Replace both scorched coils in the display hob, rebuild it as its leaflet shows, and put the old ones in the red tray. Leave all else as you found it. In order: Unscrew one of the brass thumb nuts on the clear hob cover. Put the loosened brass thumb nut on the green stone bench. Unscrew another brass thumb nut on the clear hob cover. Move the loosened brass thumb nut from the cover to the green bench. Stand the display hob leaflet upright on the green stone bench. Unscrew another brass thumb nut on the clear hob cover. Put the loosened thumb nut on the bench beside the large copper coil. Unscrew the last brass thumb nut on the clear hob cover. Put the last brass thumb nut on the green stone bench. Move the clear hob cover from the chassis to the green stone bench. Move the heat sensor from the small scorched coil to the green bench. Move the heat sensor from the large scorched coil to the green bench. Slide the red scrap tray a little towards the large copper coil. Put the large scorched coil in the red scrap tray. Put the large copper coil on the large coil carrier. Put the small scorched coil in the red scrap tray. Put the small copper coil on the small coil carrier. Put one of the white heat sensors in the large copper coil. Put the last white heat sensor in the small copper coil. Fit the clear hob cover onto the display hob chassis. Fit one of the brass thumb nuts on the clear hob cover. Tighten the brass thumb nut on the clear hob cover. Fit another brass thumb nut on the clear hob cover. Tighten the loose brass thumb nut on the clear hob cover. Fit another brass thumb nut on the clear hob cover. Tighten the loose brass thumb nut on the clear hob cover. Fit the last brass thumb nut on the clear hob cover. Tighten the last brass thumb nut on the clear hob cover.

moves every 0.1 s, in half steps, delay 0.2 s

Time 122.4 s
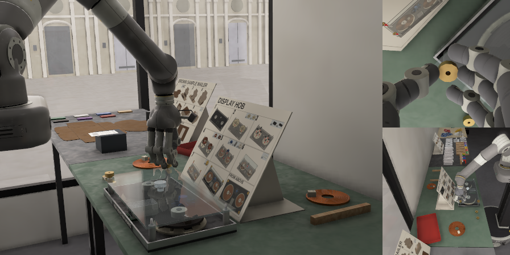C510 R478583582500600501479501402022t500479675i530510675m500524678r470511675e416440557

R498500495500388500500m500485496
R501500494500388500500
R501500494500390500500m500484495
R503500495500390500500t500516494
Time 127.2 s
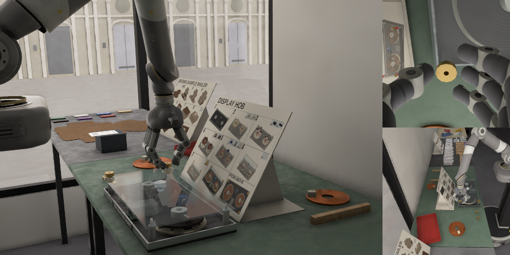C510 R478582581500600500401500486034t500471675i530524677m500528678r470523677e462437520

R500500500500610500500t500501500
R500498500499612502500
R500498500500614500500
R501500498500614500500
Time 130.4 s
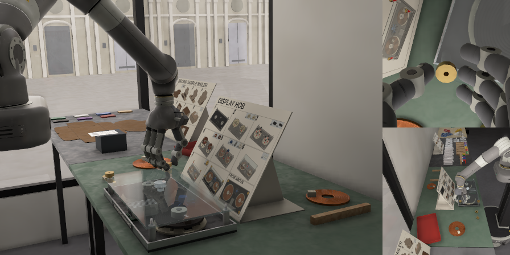C510 R478583582500600500422500437026t500474676i530523678m500524678r470522679e410445561

Rt500506498i500498499m500497499r500497499
Rt500513495i500496498m500493497r500495497
Rt500519493i500494497m500489496r500493497
R499500497500498500500t500518493i500494498r500494498
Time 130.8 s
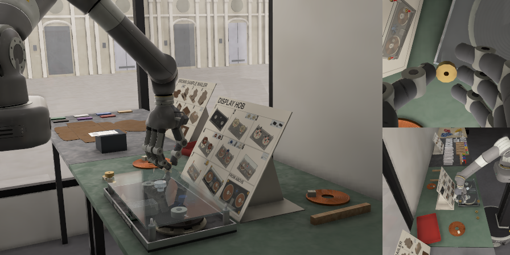C510 R478583582500600500423500437024t500475676i530518677m500523679r470517678e410445561

R497498496500460500500i500495499m500487496r500495499
R497498496500412500500t500517493
R497498496500388500500m500486496
R497498496500384500500
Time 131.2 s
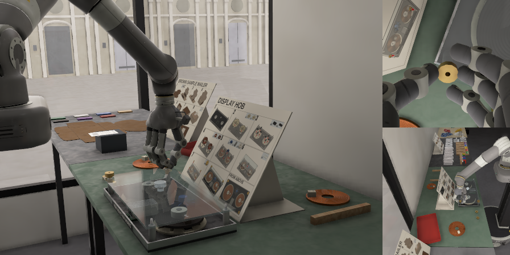C510 R478583582500600500438500421022t500478675i530512675m500524678r470510675e413442559

R498498495500382500500t500517494i500499500m500485496r500499500
R499498493500382500500
R501498494499384502500m500484495
R501498494499382502500t500516494
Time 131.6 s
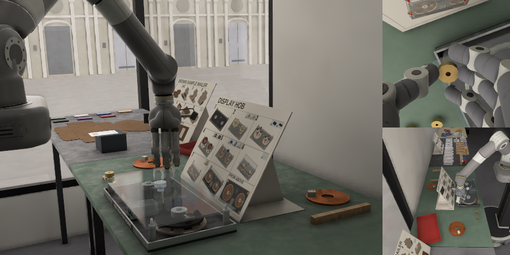C510 R478583582501600500533500406022t500479675i530511675m500524679r470509675e423437552

R503498495502382501500t500515494m500485495
R503498495502382501500i500501500r500501500
R504498495500384500500t500513495
R504498495500384500500
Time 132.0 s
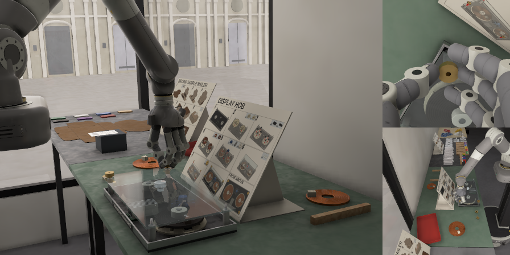C510 R477583582500600500590500457022t500479675i530510675m500524679r470509675e432434545

R506498496500382500500
R505498498502382501500
R505498498502384501500
R506498501500384500500
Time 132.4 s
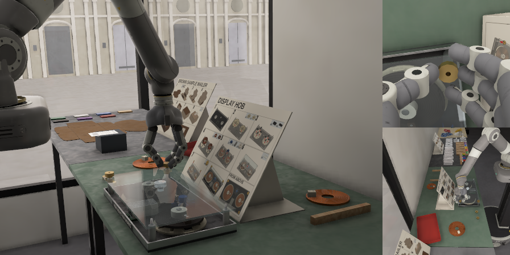C510 R477583581500600500590500544022t500479675i530511675m500524679r470510675e441432538

R505498503500382500500
R504498502500382500500
R504498502500382500500
R503498504500382500500
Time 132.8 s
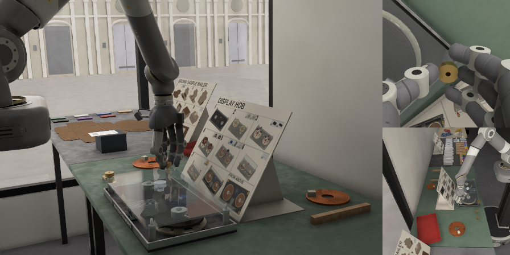C510 R477583581500600500522500597022t500479676i530511675m500524679r470510675e449433531

R503498504500382500500
R501498503500384500500
R500498504500384500500
R498498504500386500500
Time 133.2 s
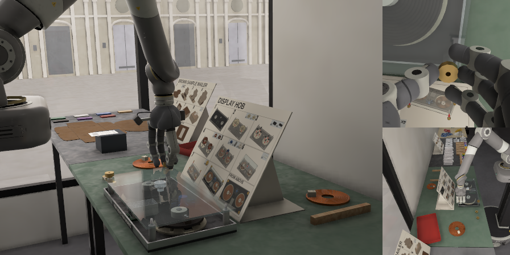C510 R478583581500600500438500578022t500479676i530511675m500524679r470510675e456435525

R499498502502390501500
R497498501500392500500
R496500500500390500500e538524467
R494500499499386502500e563544444
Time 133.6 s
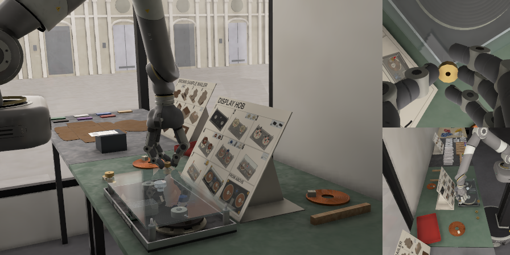C510 R478582581500600500400500505022t500479676i530511675m500524679r470510675e463438519

R496498498500410500500t500515494i500499500r500499500e561548443
R496498498500456500500
Rm500485495
hold
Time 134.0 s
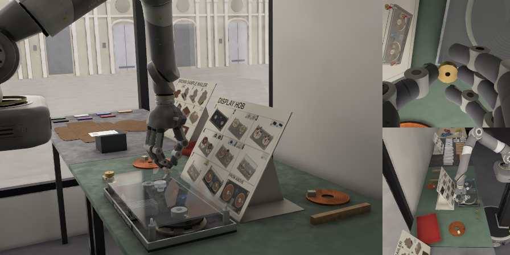C510 R478582582500600500421500438021t500478676i530511675m500523678r470509675e473446510

R496500498
R500500500
Rt500514495
R498498499
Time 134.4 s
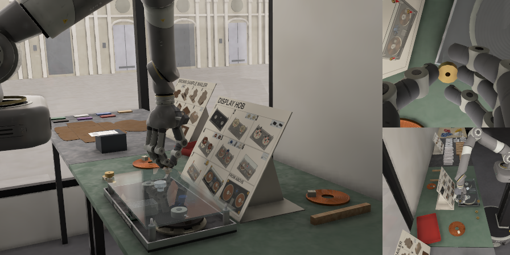C510 R478582582500600500422500437021t500479676i530510675m500523678r470509675e473446510

hold
R500500500
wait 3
R496498498t500509497m500489497
R495498497t500503499m500497499
R495498497500504500500t500499500i500501500m500501500r500501500
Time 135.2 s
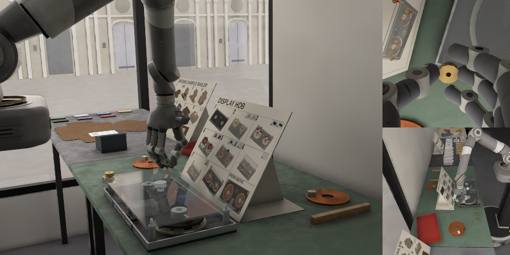C510 R478583582500600500422500437021t500479676i530510675m500524678r470509675e473446510

R496498498500508500500t500498500i500503500m500503500r500503500
R496498498500516500500t500498499i500504500m500504500r500504500
R498500499500530500500t500497500i500506501m500505500r500506501
R500500500500556500500t500495499i500511502m500503500r500512502
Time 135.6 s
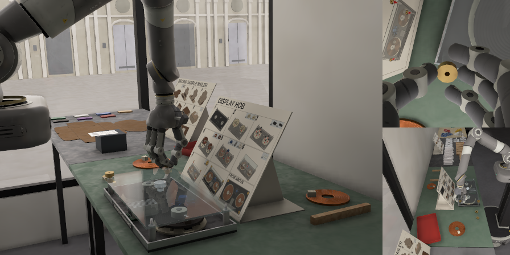C510 R478582582500600500420500441027t500476676i530512675m500526679r470511675e473445510

R500498500500580500500t500495499i500510502m500499499r500512502
R499500497500596500500t500498500i500508502r500509502e457466539
R498500499500606500500i500505501r500505501e435454560
R501496503501610498500r500503501
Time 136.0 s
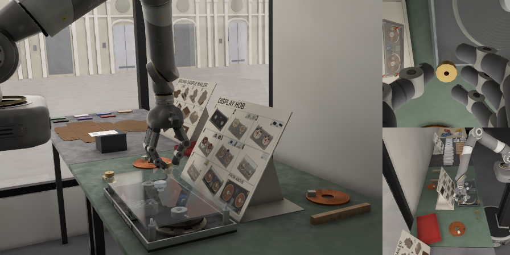C510 R478582581500600500401500486034t500471675i530523677m500528678r470522677e468441515

R502498501500610500500m500499500
R504500497500612500500
R500500500500612500500
R497498501500612500500
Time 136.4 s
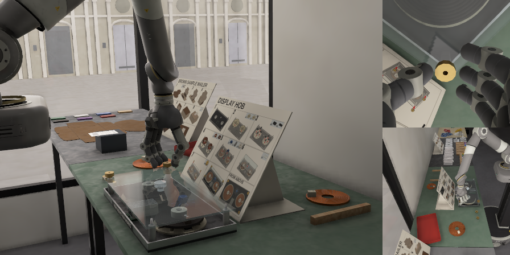C510 R478582581500600500432500573033t500471676i530526678m500527678r470526678e458436523

R500500500500614500500
R501500498500616500500
R500498500500614500500
R498498499500614500500
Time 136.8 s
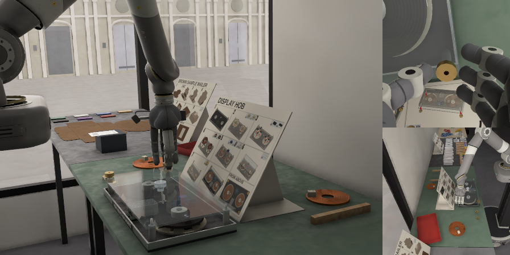C510 R478582581500600500502500600032t500471676i530526678m500527678r470526678e451433529

R500500500500614500500
R500500500500614500500
R500500500500614500500
R498500499500614500500
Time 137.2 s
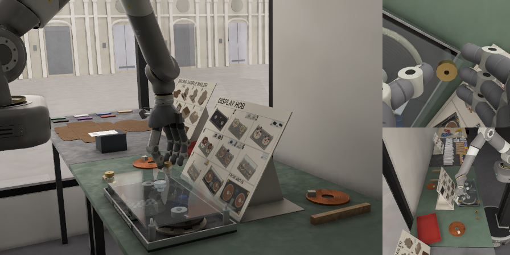C510 R478582582500600500585500552032t500471676i530526678m500527678r470526678e444432536

R500500500500614500500
R500500500500614500500
R500500500500614500500
R498500499500614500500
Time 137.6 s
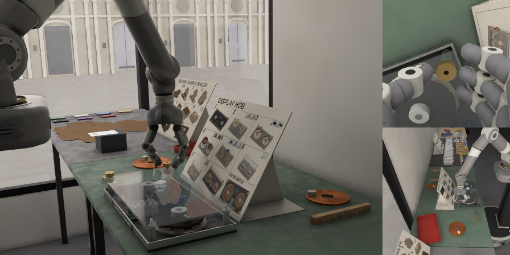C510 R478582582500600500597500477032t500471676i530526678m500527678r470526678e436433542

R499500497500614500500
R501500498498614499500
R502500501498612499500
R499500502500614500500
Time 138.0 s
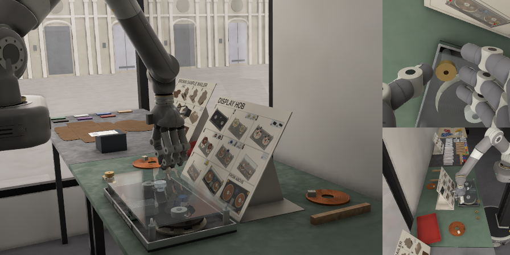C510 R478582581500600500543501410032t500471676i530526678m500527678r470526678e427435549

R498500499500614500500
R501502498500614500500
R500502500498610499500
R500500500498574499500
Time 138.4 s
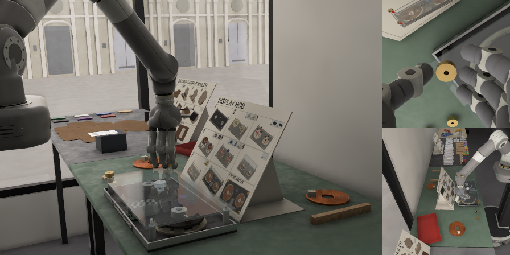C510 R478582581499600500457500410032t500471676i530526678m500527678r470526678e417439556

hold
R501500498500504500500
hold
Rt500503500i500498500m500498500r500498500
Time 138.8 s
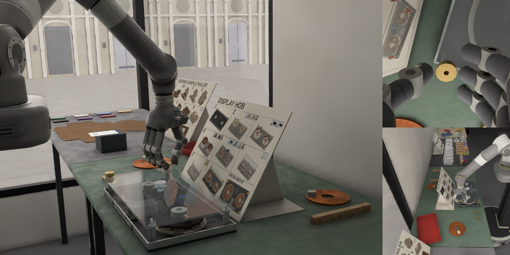C510 R478582581500600500422500437032t500471676i530526678m500527678r470526678e413442559

Rt500505500i500496500m500490500r500495500
Rt500505500i500496500m500496500
Rt500505500i500496500m500495500r500495500
Rt500501500i500496500m500501500r500495500
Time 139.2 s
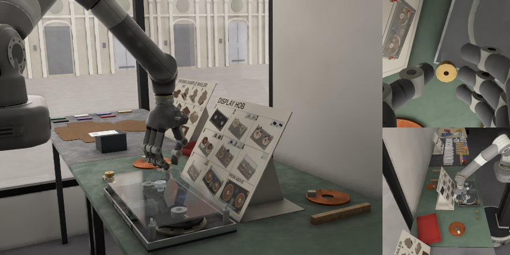C510 R478582582500600500422500437025t500474676i530524678m500523678r470523678e413442559

Ri500496500
Rt500503499i500501500m500498499r500499500
Rt500510497i500498499m500493498r500497499
Rt500517494i500494498m500490497r500494497
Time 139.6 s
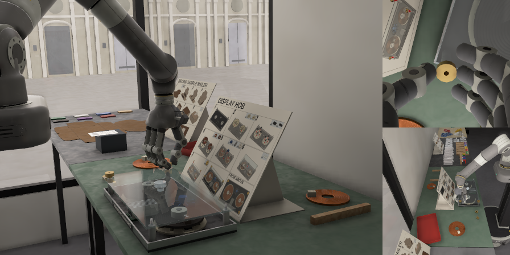C510 R478582582500600500422500437025t500475676i530520678m500523678r470518678e413442559

Rt500519492i500492497m500488496r500492496
R499500497500496500500r500494498
R497500496500460500500t500517493i500496499m500486496
R497500496500414500500
